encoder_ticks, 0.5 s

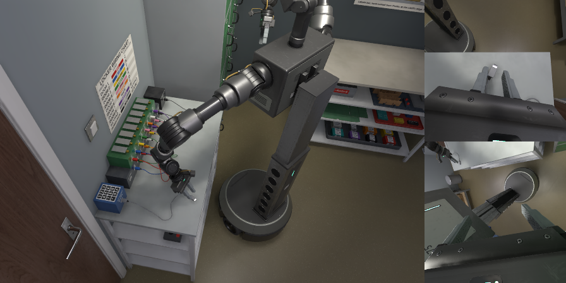R joints -38 142 51 134 -25 43 156, 317 -140 480, -34 43 -83, 59 -59 -55, 110. L joints 21 86 -86 93 -53 8 -64, 55 592 54, -48 -21 -85, -40 92 0, 31. Torso joints 930. Base. Camera -506 1051 1348, 44 -46 -77, -68 -73 5
1614,3659,2627,3574,1759,2536,3817,110,2284,3027,1070,3100,1444,2138,1315,31,930,0,0,2048

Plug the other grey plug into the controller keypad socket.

1614,3659,2627,3574,1759,2535,3818,110,2258,2996,1055,3130,1520,2008,1232,31,930,0,0,2048
